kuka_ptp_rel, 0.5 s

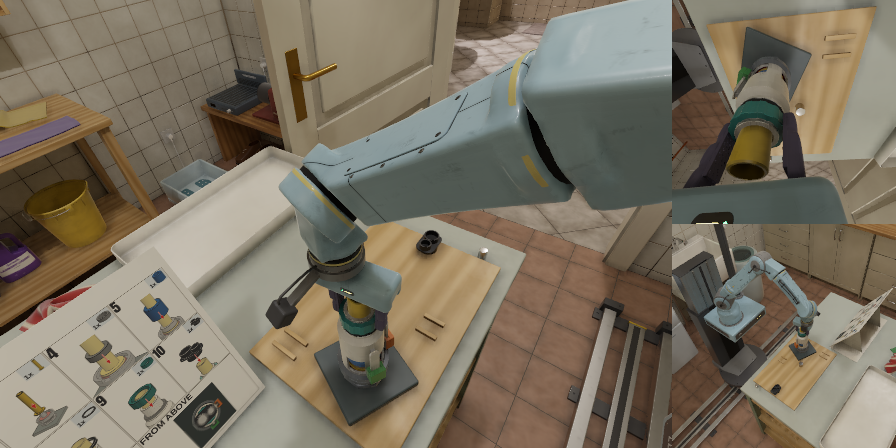R joints -25 38 -23 91 0 64 62, 605 101 192, 0 1 -100, 99 13 0, 53. Torso joints 555. Camera 411 306 603, 50 -54 -68, -79 -61 -9

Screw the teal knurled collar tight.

PTP_REL {A1 -3.65, A2 1.02, A3 -7.40, A4 0.67, A5 4.87, A6 1.27, A7 19.98}
GRIP(43.8)
